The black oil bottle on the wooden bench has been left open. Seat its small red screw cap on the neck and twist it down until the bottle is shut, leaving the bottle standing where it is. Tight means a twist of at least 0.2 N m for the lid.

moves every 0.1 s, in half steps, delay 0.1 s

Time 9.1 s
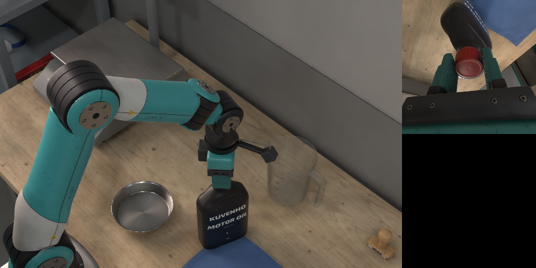C549 R505777462501600498490498401038e449682431

R502516500
R500514500500504500500
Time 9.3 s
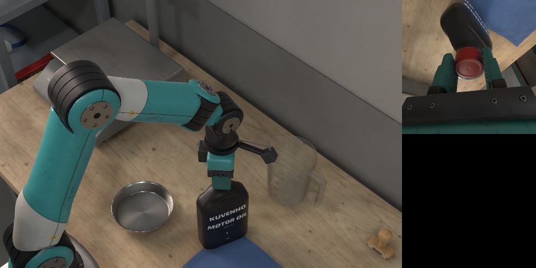C549 R505778462501600498490498401038e450682431

R500512500500524500500
R500512500502548498500
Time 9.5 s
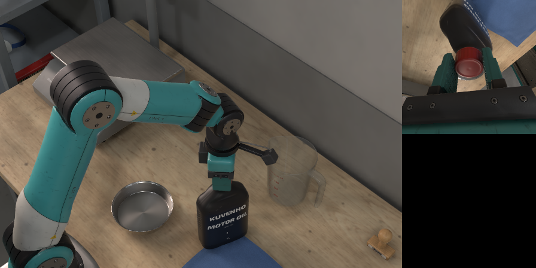C549 R505779462501600498489498401038e450683431

R500512500502574498500
R500512500502596496500
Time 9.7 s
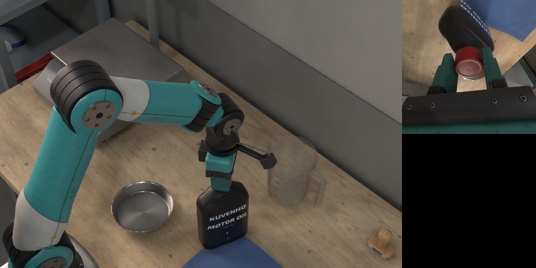C549 R505779462501600498473498404038e450683431

R500512500502610496500
R500512500502614496500
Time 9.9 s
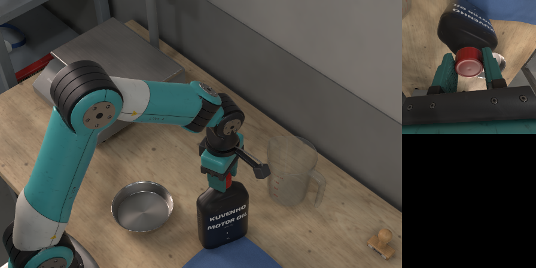C549 R505779462501600498442498418038e450683431

R500512500502616496500
R500510500502616496500
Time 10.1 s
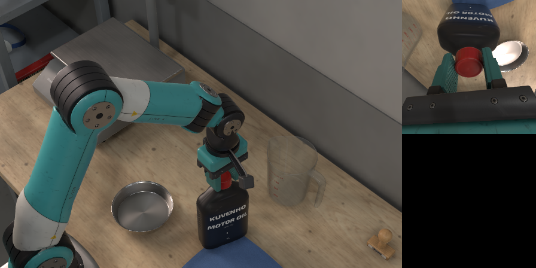C549 R505779462500600498414499449038e450683431

R500510500502616496500
R500510500500614496500
